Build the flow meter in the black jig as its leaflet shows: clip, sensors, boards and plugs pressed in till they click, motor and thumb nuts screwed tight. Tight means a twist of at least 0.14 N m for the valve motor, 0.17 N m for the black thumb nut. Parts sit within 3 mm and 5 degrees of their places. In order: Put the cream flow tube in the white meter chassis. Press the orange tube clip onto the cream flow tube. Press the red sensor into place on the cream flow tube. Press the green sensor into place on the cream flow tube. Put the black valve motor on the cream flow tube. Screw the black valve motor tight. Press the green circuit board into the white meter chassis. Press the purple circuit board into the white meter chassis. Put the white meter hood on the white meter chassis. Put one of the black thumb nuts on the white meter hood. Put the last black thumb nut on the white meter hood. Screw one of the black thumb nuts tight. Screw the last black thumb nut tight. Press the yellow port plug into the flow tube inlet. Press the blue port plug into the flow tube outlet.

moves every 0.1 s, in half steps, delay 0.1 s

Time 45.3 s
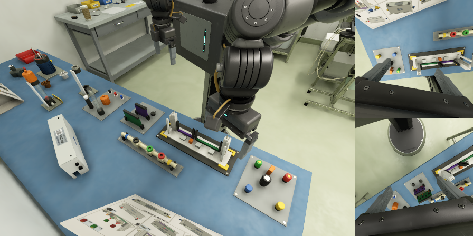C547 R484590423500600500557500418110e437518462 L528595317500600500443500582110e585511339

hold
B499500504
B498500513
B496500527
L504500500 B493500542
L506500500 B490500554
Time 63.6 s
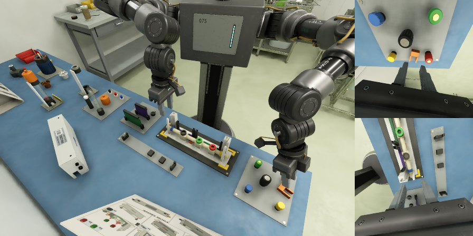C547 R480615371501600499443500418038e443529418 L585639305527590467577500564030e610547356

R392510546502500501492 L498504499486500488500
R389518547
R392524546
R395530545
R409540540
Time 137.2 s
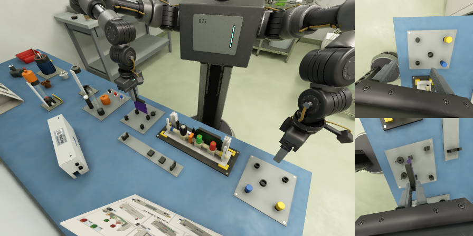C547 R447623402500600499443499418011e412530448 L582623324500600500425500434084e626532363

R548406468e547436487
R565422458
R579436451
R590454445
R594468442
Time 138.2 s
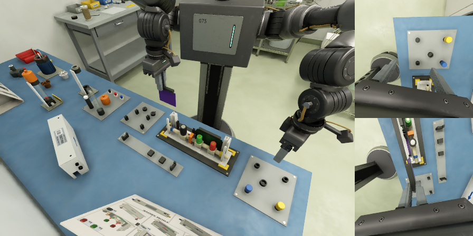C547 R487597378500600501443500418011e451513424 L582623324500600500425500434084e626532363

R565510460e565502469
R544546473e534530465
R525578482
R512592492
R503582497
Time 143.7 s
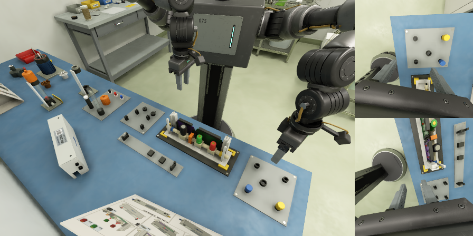C547 R500604392500600500441500420038e448516424 L577623321500600500423500437084e620532357

L494500500 B519499450
R496502500 B522499443
L497500501 B524499436
L497500501 B527498429
B529498423
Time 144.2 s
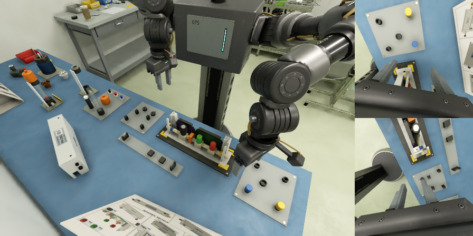C547 R478605395500600500426500433038e432516437 L539623310500600500412500453084e586532335

B531498420
R497500503 B532498417
B533497416
R501498503 B533497414
B532497417
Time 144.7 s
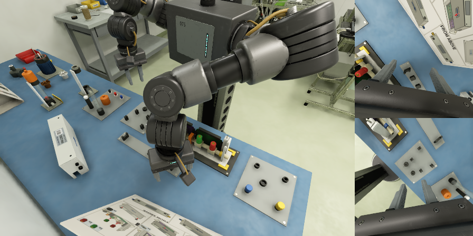C547 R446605407500600500409500457038e415516461 L480623308500600500402500481084e531532318

B531497420
B530498425
B527498430
B525498435
B523498441
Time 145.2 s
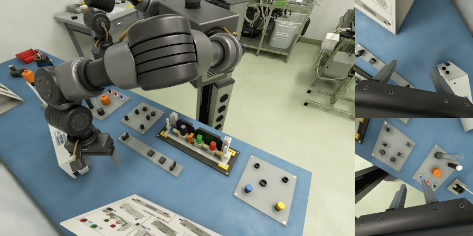C547 R421605425500600500401500484038e406516486 L426623321500600500400500509084e480532317

B520499451
B516499460
R503498497 L505498498 B512499469
B508499478
L503498497 B504499489
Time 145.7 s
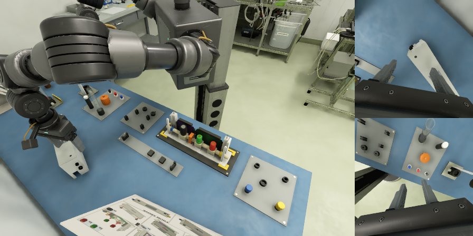C547 R409605439500600500400500500038e404516499 L398623335500600500403500524084e455532321

R503500497 L503500497
hold
L503500499
hold
hold
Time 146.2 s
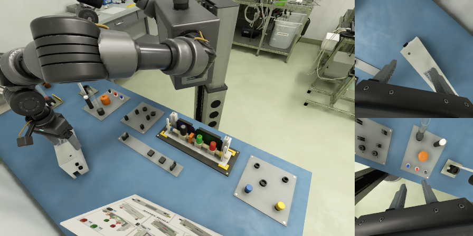C547 R409605439500600500400500501038e404516499 L397623336500600500403500525084e454532321

L486500514500478500500
L471500527500456500500
L460500538500440500500
L454500542500434500500
L452500543500430500500
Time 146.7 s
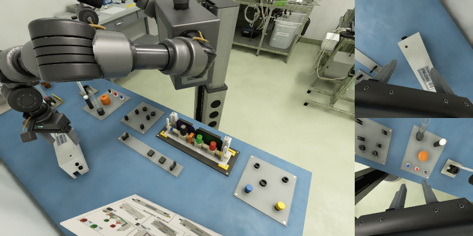C547 R409605439500600500400500501038e404516499 L391623341500600500400500493084e447535327

L454500542500430500500
L460498538499438502500
L467498532499448502500
L479498519500470500500
L493500506500488500500
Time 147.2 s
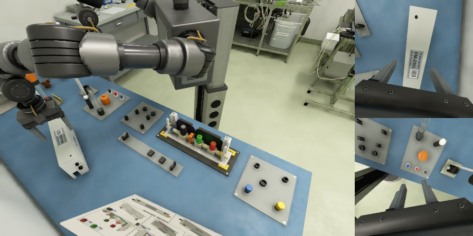C547 R409605439500600500400500501038e404516499 L381623351500600500418500443084e438539336

hold
hold
L500498500
hold
hold
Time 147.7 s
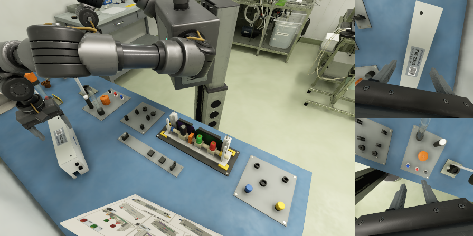C547 R409605439500600500400500501038e404516499 L380623351500600500419500441084e438539336

L499500502
hold
hold
L500498500
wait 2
L501520498
L499540497
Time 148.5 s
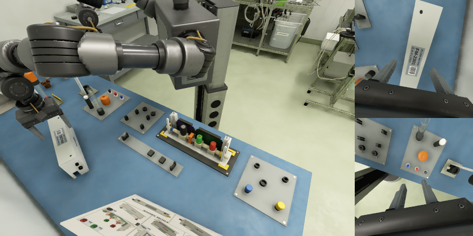C547 R409605439500600500400500501038e404516499 L380623351500600500419500442084e438539336

L500556496
L499556497
L500552500
L502544501
L502528501
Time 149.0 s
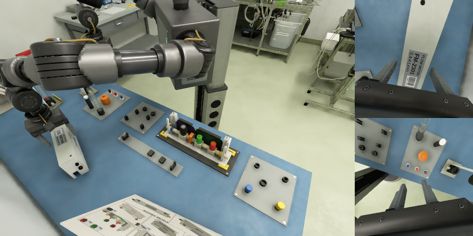C547 R409605439500600500400500501038e404516499 L380636350500600500419500442084e436548334

hold
hold
L500498500500500500464
hold
hold
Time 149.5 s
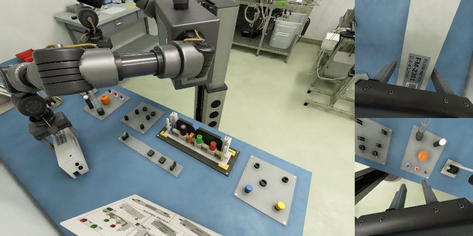C547 R409605439500600500400500501038e404516499 L380638350500600500419500442073e436549334

hold
hold
hold
L500496500
L500474500
L500444500
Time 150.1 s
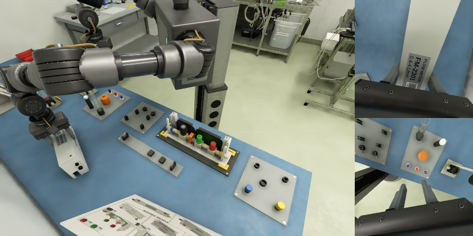C547 R409605439500600500400500501038e404516499 L380637350500600500419500442058e436548334

L501416503
L501406503
L499414502
L500434500e509452519
L500464500e507466514
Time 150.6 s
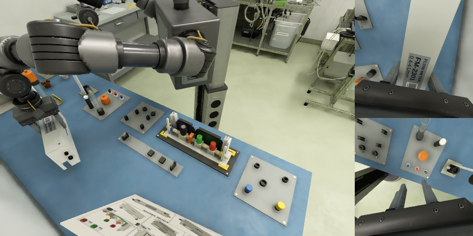C547 R409605440500600500400500501038e404516499 L380617351500600500419500442058e439535337

L500484500
hold
hold
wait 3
L503500499
hold
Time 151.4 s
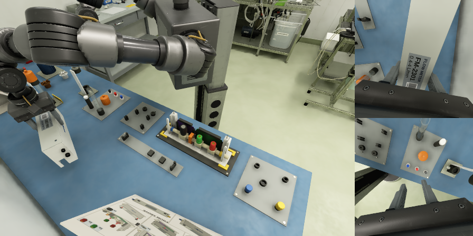C547 R409605439500600500400500501038e404516499 L380615350500600500419500442058e440533338

hold
hold
B498500503
B491500513
B480500526
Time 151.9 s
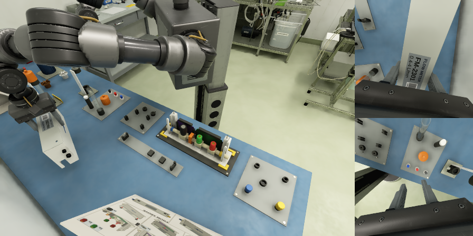C547 R410605438500600500400500498038e405516497 L383616348500600500420500440058e444533336

L509496495 B469499537
R513494495 B460499542
B452499552
B447498560
L501496503 B444498567
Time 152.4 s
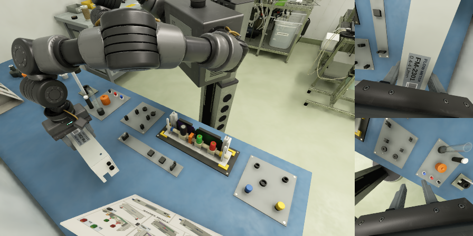C547 R436605424500600500402500478038e418516481 L428616331500600500434500425058e489533332

B443498570
B444498569
B446498568
B452499561
B461500551
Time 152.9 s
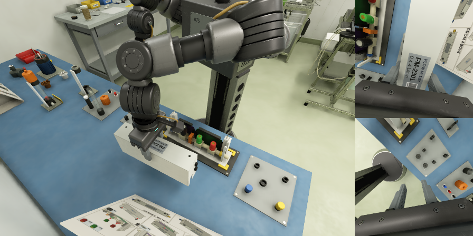C547 R472605416500600500411500455038e440516467 L488615324500600500455500411058e546533340

B471500540
L492502499 B480501528
L492502499
R493502501 L491502501
R493502501 L493500501
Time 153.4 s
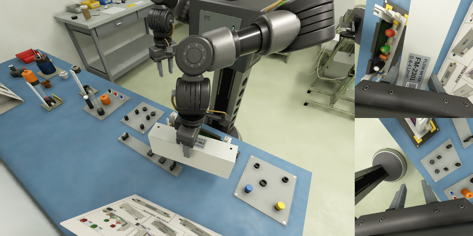C547 R483605416500600500415500448038e447516464 L506615325500600500462500408058e562533346

hold
hold
hold
hold
hold
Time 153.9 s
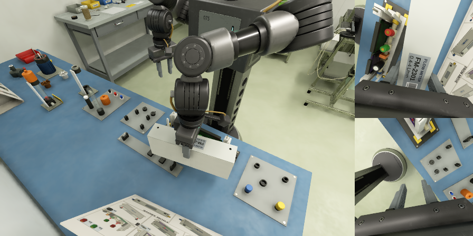C547 R483605416500600500415500447038e447516463 L506615325500600500462500407058e563533346

hold
L503472514500502500500 B500500500
L510448532500506500500e517452516
L518440560500512500500e530442517
L523452584500516500500e537452511
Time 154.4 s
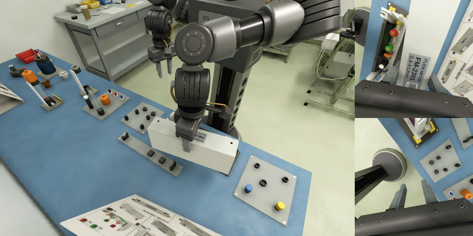C547 R483605415500600500415500447038e447516463 L507608331500600500458500409058e566526348

L526466598500520500500e539464505
L526478598501520498500e533472505
L526488589503518499500e523474507
L521492574503514499500e517468516
L514494545e509476515
